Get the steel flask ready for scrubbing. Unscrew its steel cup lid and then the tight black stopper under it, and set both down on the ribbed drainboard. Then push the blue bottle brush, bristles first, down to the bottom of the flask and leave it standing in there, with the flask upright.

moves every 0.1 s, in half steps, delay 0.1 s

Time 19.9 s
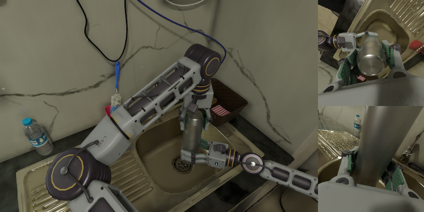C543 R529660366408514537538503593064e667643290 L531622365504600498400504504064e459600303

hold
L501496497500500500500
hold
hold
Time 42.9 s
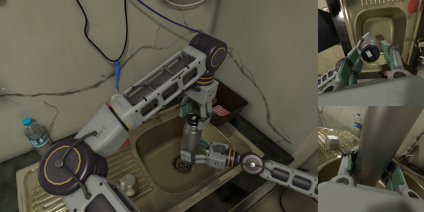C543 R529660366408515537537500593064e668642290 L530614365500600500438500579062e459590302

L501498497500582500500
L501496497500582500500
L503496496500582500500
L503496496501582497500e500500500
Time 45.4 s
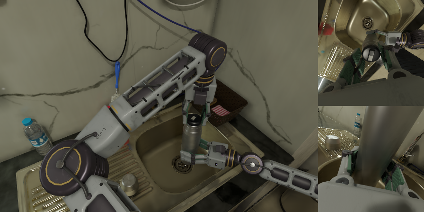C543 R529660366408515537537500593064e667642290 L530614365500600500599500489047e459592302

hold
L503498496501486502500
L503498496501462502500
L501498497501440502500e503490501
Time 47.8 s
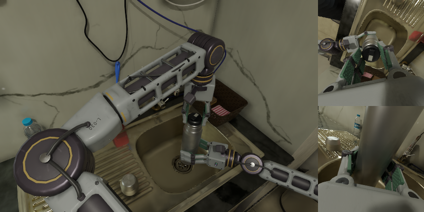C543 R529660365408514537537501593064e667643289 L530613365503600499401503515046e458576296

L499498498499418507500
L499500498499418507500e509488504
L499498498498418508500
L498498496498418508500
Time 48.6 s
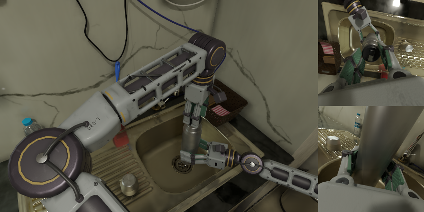C543 R529660365408515537537501593064e667641290 L530613365502600502453503412046e458573294

L500496496496432505500e511488508
L502492499499448503500
L501480497501458502500
L501466497500462500500
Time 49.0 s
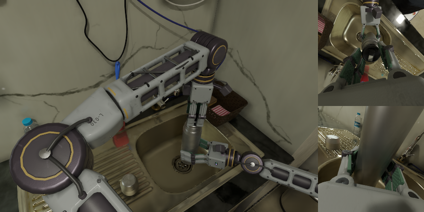C543 R529660366408516537537500593064e668640291 L530613365500600500497500400046e459571295

L503462496500468500500
L503468496500476500500
L504478498500486500500
hold
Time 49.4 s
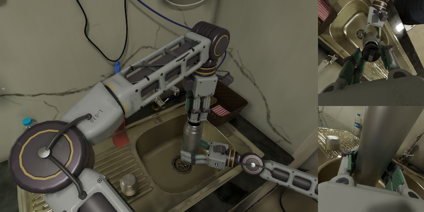C543 R529660365408515537538500593064e668642290 L530606365500600500519500402046e460569295

hold
hold
L491496496501506502500e498498496
L478496494501512502500e491506491
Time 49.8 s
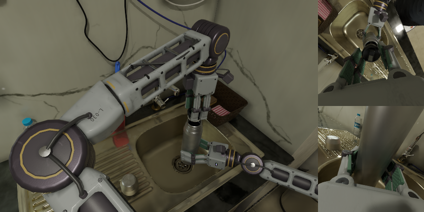C543 R529660365408515537538500593064e668642290 L530606365500600499519499402046e460569295

L457494492502520499500e480518484
L436496492500526500500e471526477
L417498491500528500500e466536471
L407506489500528500500e464544467
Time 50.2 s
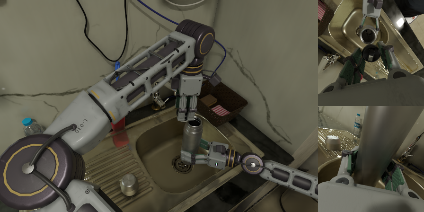C543 R529660365408515537537500593064e668642290 L519606364500600500503500400046e455572291

L407520489500528500500e465548467
L415536490499528503500
L422552491499528503500
L426562491501528502500
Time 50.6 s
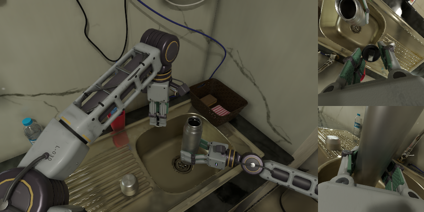C543 R529660365408515537538500593064e668642290 L499612363500600500483500402046e447583283

L426568490500528500500
L428570490500528500500
L426570491501528502500
L427570492501528502500
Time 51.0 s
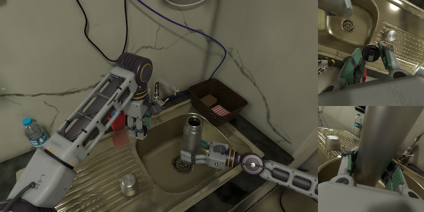C543 R529660365408515537537500593064e668642290 L483628362501600499462500407046e442596275

L429570491501528502500
L429570491500528500500
L436570492502526499500e495538471
L445576492503528501500e496538472
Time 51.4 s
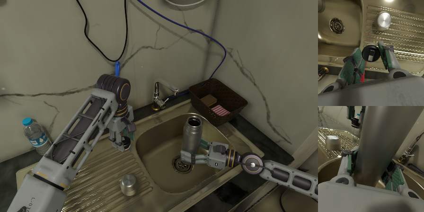C543 R529660365408515537538500593064e668642290 L467643361501600499444499417046e439605267

L459582493501528502500e497524479
L477586495501528502500e500512491
L491578496501528502500e499500494
L498568496502526499500e498490496
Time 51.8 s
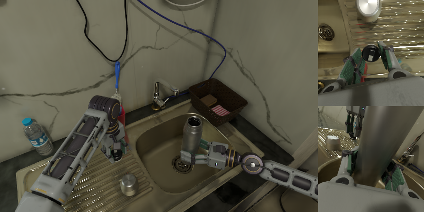C543 R529660365408515537538500593064e668642290 L459662360500600499428499431046e439612262

L502550495502520499500e497482499
L503532496502516499500e499482507
L503514496e500488509
L502502499e500488509
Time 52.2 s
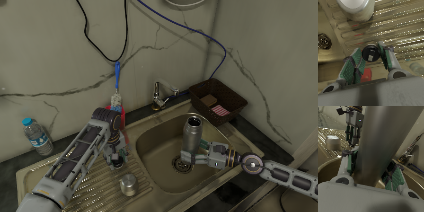C543 R529660365408515537537500593064e668642290 L459673360500600500418500442046e438610261

L501504497e501496506
L501504497498500501500e501498506
Le501498506
hold
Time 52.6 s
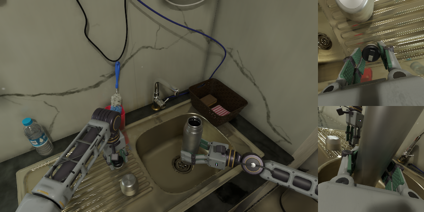C543 R529660365408515537538500593064e668642290 L459673360500600500418500443046e438609261

hold
L501496497500500500500
hold
hold
hold
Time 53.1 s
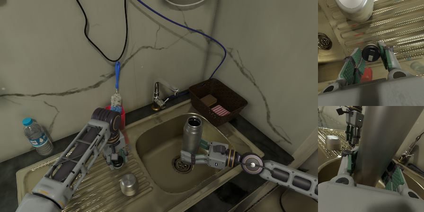C543 R529660366408515537538500593064e667642290 L459673360500600500418500443046e438609261

hold
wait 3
L501496497500500500517
hold
hold
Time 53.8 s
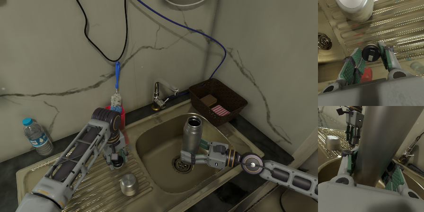C543 R529660365408515537538500593064e668642290 L458673360500600500418500443050e438609261

hold
hold
L503490496
L503482496
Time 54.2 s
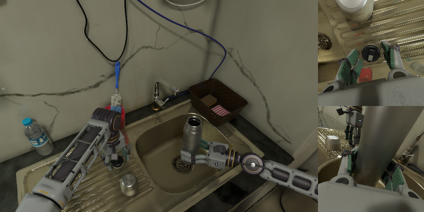C543 R529660365408515537537500593064e668642290 L458673360500600500418500443064e438609261

L503464501501500502500
L505444504505500504500
L506426511512502509500
L506420515518504515500
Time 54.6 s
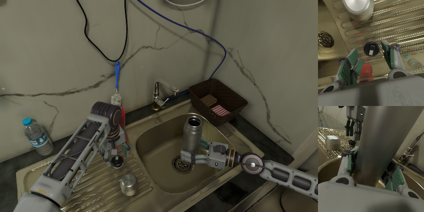C543 R529660365408515537537500593064e668642290 L459664361498600503418500443064e438609260

L509422520522506520500
L510426526527506524500
L508434527528506526500
L508436532528506526500e501502506
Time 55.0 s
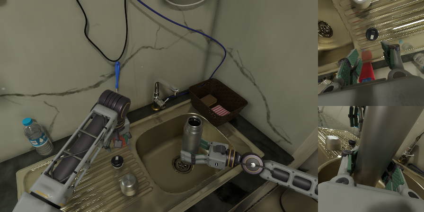C543 R529660365408515537538500593064e668642290 L460648366483596521416497446064e438609259

L508438535530508525500
L509442536530508525500
L509448536530506525500
L510450538530506525500
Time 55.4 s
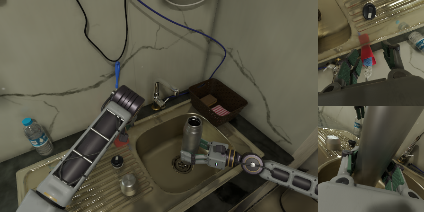C543 R529660365408515537537500593064e668642290 L462636374468585542414493449064e438609260

L508452539531506526500
L509456541531508526500
L510460543530508525500
L507464546530506525500
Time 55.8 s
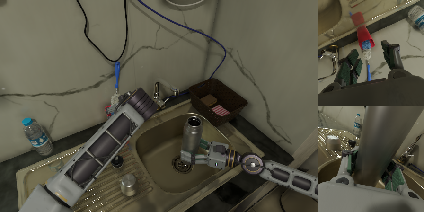C543 R529660365408515537538500593064e668642290 L464627383456567560414487451064e438607262

L508466548530506525500
L508470548530508525500
L506474549530508525500
L506480552531506526500
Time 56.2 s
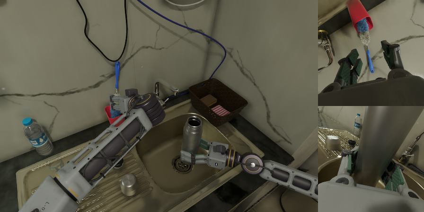C543 R529660365408515537538500593064e668642290 L465620394450544575414482452064e439604266

L507482553531506526500
L507486553530508525500
L506490552527506524500
L505492545523506521500
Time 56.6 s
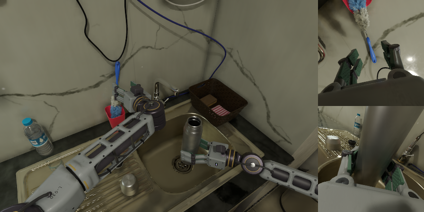C543 R529660365408515537538500593064e668642290 L466617406448517584416477452064e441602273

L503494535519506517500
L503494521513504511500
L503494510507502505500
hold
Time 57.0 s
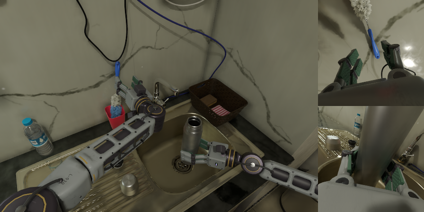C543 R529660365408515537537500593064e668642290 L467617414449501586417474451064e443600279

hold
L501496497500500500485
L496494500
L491492505
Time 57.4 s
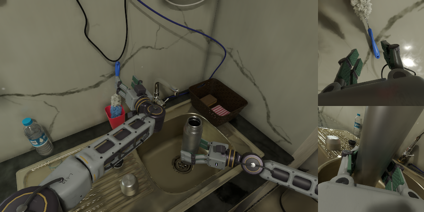C543 R529660365408515537538500593064e668642290 L467617414450501586417474451058e444600279

L483488514502500499500
L478484522
L472484527
L471486530
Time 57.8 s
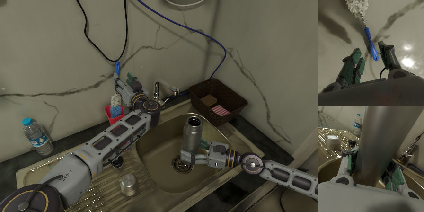C543 R529660365408515537538500593064e668642290 L463615418449500586417475451049e444599280

L476490527
L484492520
L491494512
L494496506
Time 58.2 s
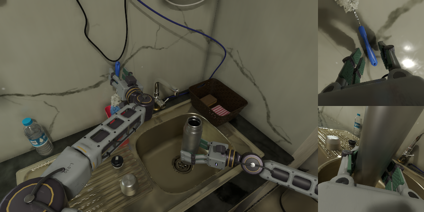C543 R529660365408515537537500593064e668642290 L458614424449500586417475451049e445598283

L498496501
hold
hold
hold
L503494496502500499460
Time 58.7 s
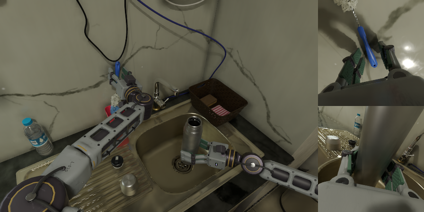C543 R529660365408515537537500593064e668642290 L457614425449500586417475451049e446598284

L503494496502500499460
L501496497500500500460
L501496497500500500472
hold
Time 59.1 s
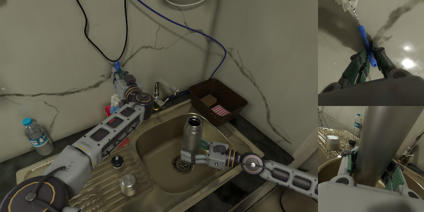C543 R529660365408515537538500593064e668642290 L457614425449500586416475451019e446598284

hold
L502496495
L505494488503500501500
L507492480506500503500
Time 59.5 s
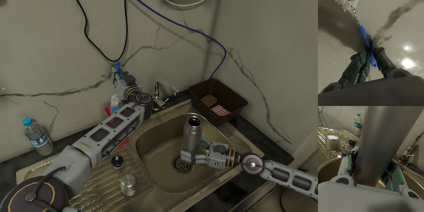C543 R529660365408515537537500593064e668642290 L457614425450500586416475451018e446598283

L510490465514502504500
L512486452518504504500
L510476449519504501500
L501462452520502498500
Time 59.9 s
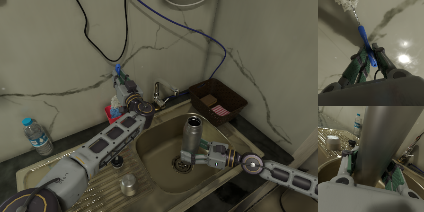C543 R529660365408515537537500593064e668642290 L459612417452490587416479450018e443601278

L484438459520500491500
L471418468518498483500
L468400474514498481500
L475394480512498484500
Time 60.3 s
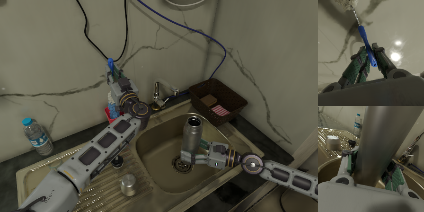C543 R529660365408515537537500593064e668642290 L455599410450483585415493448018e440603270

L489392483507498492500
L500396488
L505418493
L504446495
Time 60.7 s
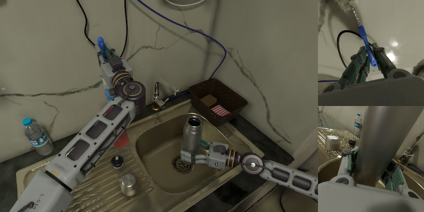C543 R529660365408515537538500593064e668642290 L452578407448483584415500447018e439602268

L502474495
L500488496
hold
hold
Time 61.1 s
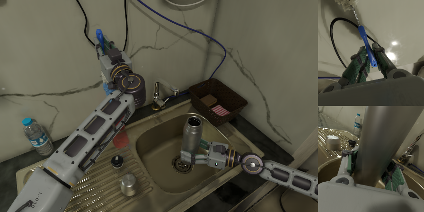C543 R529660365408515537537500593064e668642290 L452573407448482584415500447018e440602268

L510492492502504499500
L519486489502510499500
L532474480500518500500
L545466473500526500500
